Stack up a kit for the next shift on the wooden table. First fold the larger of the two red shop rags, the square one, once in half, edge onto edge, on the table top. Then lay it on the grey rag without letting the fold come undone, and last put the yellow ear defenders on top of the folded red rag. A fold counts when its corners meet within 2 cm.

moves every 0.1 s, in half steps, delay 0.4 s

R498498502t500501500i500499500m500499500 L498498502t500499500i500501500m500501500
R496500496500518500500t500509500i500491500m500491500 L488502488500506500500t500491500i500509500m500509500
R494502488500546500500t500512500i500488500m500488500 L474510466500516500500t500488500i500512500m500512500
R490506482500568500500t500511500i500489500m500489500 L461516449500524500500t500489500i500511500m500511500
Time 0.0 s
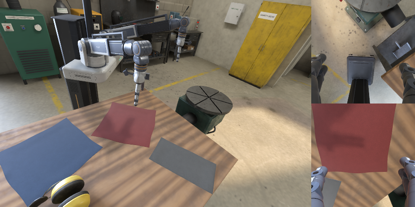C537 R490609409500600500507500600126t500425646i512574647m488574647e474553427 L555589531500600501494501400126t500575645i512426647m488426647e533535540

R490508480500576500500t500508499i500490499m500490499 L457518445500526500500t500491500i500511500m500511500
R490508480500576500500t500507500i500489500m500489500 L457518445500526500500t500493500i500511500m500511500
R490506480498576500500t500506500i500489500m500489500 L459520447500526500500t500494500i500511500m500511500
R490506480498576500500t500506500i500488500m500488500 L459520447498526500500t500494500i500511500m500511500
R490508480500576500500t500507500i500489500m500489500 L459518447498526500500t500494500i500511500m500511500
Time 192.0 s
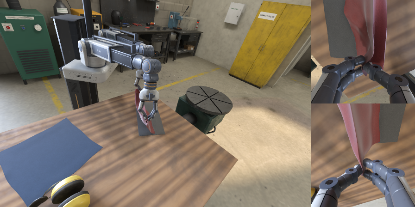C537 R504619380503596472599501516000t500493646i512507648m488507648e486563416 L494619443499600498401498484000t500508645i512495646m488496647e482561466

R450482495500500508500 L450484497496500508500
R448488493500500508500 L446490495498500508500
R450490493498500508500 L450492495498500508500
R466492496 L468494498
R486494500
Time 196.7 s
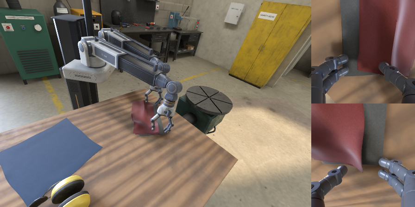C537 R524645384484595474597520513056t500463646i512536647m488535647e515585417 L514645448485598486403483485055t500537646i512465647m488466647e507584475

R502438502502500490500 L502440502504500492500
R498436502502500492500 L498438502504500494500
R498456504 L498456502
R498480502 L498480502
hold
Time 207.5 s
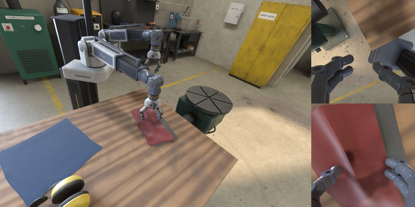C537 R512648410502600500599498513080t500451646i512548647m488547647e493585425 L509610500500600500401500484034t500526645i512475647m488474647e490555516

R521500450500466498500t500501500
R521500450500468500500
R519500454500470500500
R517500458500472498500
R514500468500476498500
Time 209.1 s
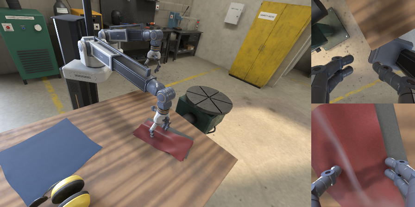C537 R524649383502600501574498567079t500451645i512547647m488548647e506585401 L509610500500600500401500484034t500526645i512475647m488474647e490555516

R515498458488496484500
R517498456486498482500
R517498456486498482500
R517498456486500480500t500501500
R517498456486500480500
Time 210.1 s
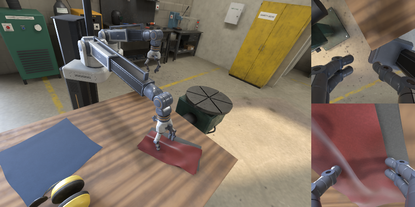C537 R532648364521596485572495569079t500452646i512547647m488548647e503587393 L509610500500600500401500484034t500526645i512475647m488474647e490555516

R514498466486500482500
R510498472488500484500
R508498480492500488500
hold
hold
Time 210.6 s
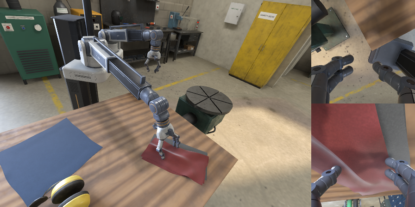C537 R536648353536589473571493570079t500452646i512547647m488548647e499590389 L509610500500600500401500484034t500526645i512475647m488474647e490555516

hold
R500500502498500500500
R500500502496502502500
R500500500496504502500
R502500500498508500500t500499500
R502500500500512498500
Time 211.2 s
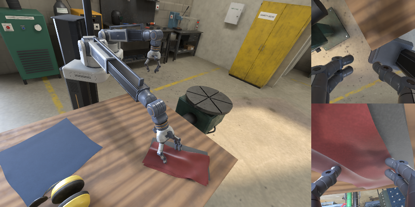C537 R538648349542585468570492571079t500451646i512547647m488548647e498593388 L509610500500600500401500484034t500526645i512475647m488474647e490555516

R502500500500516498500i500501500
R502500498498518498500
R502500500496520498500
R502500500496516498500
R502500500498512498500
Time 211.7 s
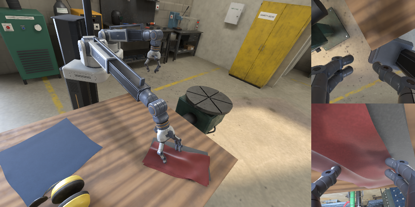C537 R538648349540585464574494567079t500451646i512547646m488548647e499593390 L509610500500600500401500484034t500526645i512475647m488474647e490555516

Ri500500501
hold
hold
R498486502t500495500i500504500m500504500
R496472504502500502500t500485500i500514500m500512500
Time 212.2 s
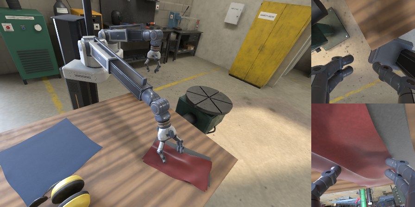C537 R539648348536583457582494557080t500451646i512548646m488548647e501594393 L509610500500600500401500484034t500526645i512475647m488474647e490555516

R492452510t500477499i500522499m500520500
R484436516504502504500t500480500i500518500m500519500
R474428520508506502500i500512500
R466428516512514500500t500496501i500507500m500509500
R452436505518530494500t500496500m500505500
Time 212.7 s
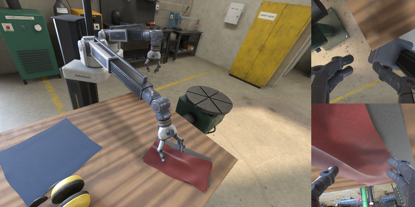C537 R539645348535584458583494556095t500443646i512555647m488554647e501592393 L509610500500600500401500484034t500526645i512475647m488474647e490555516

R438444495524546490500t500498500
R428450485528558486500i500501500
R422454481528566484500
R420456479526570482500
R420456479526572482500
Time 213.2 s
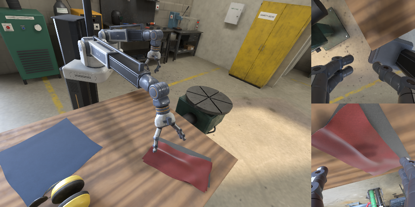C537 R530630351531587462590487542126t500425646i512574647m488574647e497577394 L509610500500600500401500484034t500526645i512475647m488474647e490555516

R420458479526572484500
R420458477524572486500
R420456477522572486500
R420456479522572486500
R420460477520572486500
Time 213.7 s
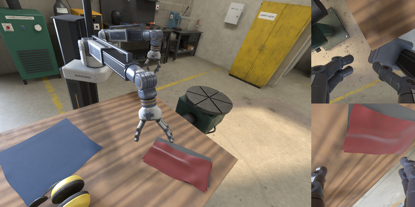C537 R511619346523591467593469481126t500424646i512574647m488574647e484566388 L509610500500600500401500484034t500526645i512475647m488474647e490555516

R418466473516572484500
R415476465512572480500
R411486459508570474500
R409496451506566468500
R407502447503564464500
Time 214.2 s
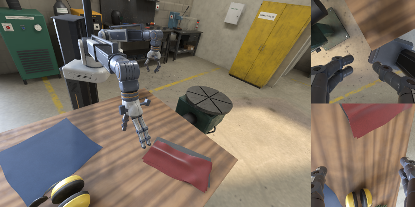C537 R490609340516595472558468425126t500424646i512574647m488574647e471556380 L509610500500600500401500484034t500526645i512475647m488474647e490555516

R405506445503562460500
R405506445503562460500
R405506445505560458500
R407506445507560456500
R407508443509558454500
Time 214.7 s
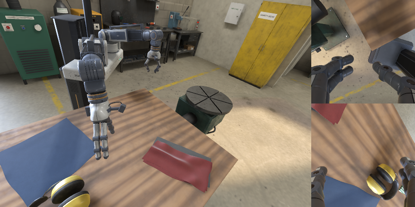C537 R468608328523592467497467406126t500424646i512574647m488574647e450555373 L509610500500600500401500484034t500526645i512475647m488474647e490555516

R409510445509556456500
R425520455509544462500
R446528469508532472500
R470522484504518486500
hold
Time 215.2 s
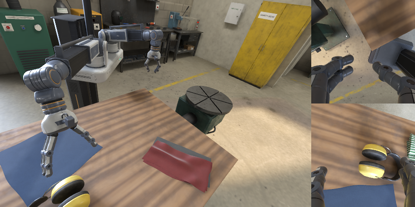C537 R445611313536583457440486421126t500424646i512574647m488574647e423561366 L509610500500600500401500484034t500526645i512475647m488474647e490555516

R500498504498500500500
hold
L500498502
R500496502492484510500
R500496502478456526500
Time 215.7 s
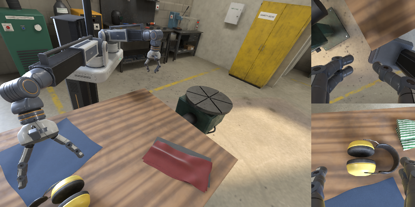C537 R435615308540578453424500435126t500424646i512574647m488574647e410568362 L508610500500600500401500484034t500526645i512475647m488474647e490555516

R500496502467434540500
R500498502461426547500
R500498502461424549500
R500498502463424549500
R500498500463424547500
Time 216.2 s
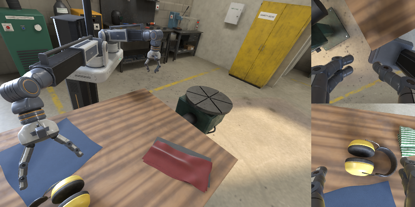C537 R435615308541578453439485422126t500424646i512574647m488574647e410568362 L509610500500600500401500484034t500526645i512475647m488474647e490555516

R500498502463424547500
R498498502463424547500
R500496502463424547500
R500498502463424547500
R500498502465424547500
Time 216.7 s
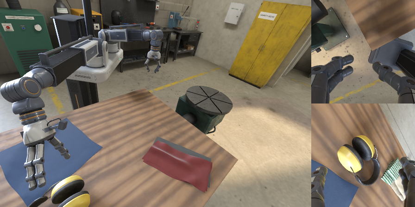C537 R435616308539579453511446417126t500424646i512574647m488574647e411568361 L509610500500600500401500484034t500526645i512475647m488474647e490555516

R498498502465424547500
R498498502465422547500
R500500502465422545500
R502502502467424542500
R504508502469430540500
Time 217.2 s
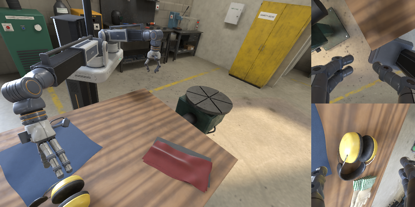C537 R435616308538580454571443459126t500424646i512574647m488574647e412568361 L509610500500600500401500484034t500526645i512475647m488474647e490555516

R508518502471438536500
R512530502474446532500
R516538504478452528500
R514532502484464520500
R508516502492482510500
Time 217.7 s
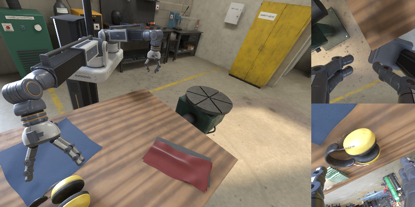C537 R436617308537581455592474530126t500424646i512574647m488574647e412568360 L509610500500600500401500484034t500526645i512475647m488474647e490555516

hold
hold
hold
hold
R504518494
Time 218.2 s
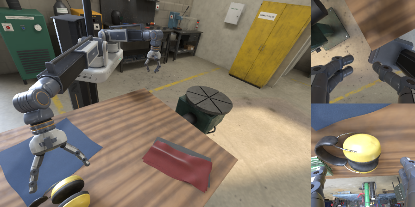C537 R439625308536582455578500563126t500424646i512574647m488574647e415575360 L509610500500600500401500484034t500526645i512475647m488474647e490555516

R508538488
R512550484
R510544486
R506536490
R504532496
R502528498
R502526500
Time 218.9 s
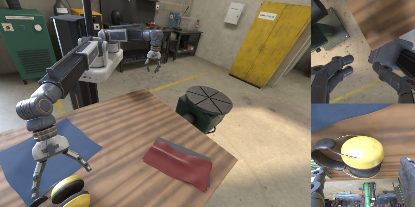C537 R440630306536582455578500563126t500424646i512574647m488574647e417580358 L509610500500600500401500484034t500526645i512475647m488474647e490555516

R500514500
hold
hold
hold
Rt500505500i500495500m500495500
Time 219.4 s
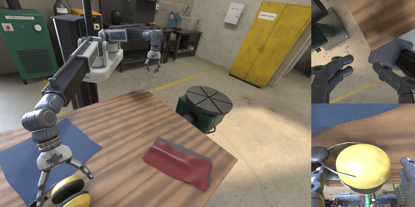C537 R442641303536582455578500563126t500424646i512574647m488574647e418588356 L509610500500600500401500484034t500526645i512475647m488474647e490555516

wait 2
Rt500503499i500496499m500497499
Rt500503500i500496500m500496500
Rt500504500i500496500
Rt500504500i500495500m500496500
Rm500496500
Rt500503500i500496500
Rt500503500i500496500m500496500
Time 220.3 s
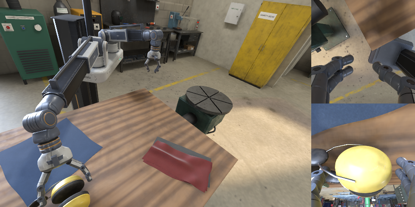C537 R442641303536582455578500563119t500431646i512567647m488567647e418589356 L509610500500600500401500484034t500526645i512475647m488474647e490555516

Rt500503500i500496500m500496500
Rt500503500i500496500
Rt500503500i500496500m500496500
Rt500503500i500495500m500496500
Rt500503500i500495500m500496500
Rt500503500i500495500m500496500
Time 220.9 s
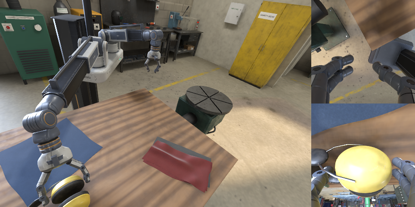C537 R442641303536582455578500563105t500437646i512559647m488560647e418589356 L509610500500600500401500484034t500526645i512475647m488474647e490555516

Rt500503500i500495500m500496500
Rt500501500i500501500m500496500
Rt500505500i500496500
Rt500517501i500487501m500488501
Rt500529499i500477499m500479500
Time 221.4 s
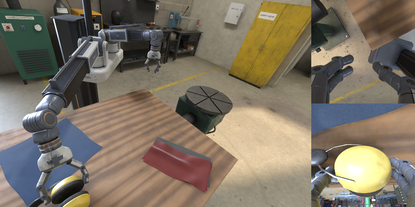C537 R442641303536582455578500563095t500442646i512553647m488555647e418589356 L509610500500600500401500484034t500526645i512475647m488474647e490555516

Rt500531498i500476499m500476500
Rt500532497i500474498m500475499
Rt500532497
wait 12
R500492502
R500482502
R500470502
R502464504
R506458506
R510454508
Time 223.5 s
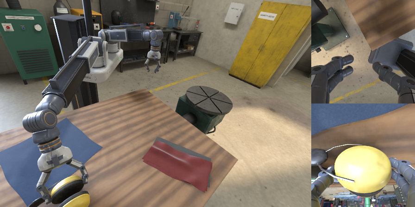C537 R442641303536582455578500563090t500445646i512552647m488553647e418589356 L509610500500600500401500484034t500526645i512475647m488474647e490555516

R514446512
R518444514498500498500
R518452512
hold
R502490504
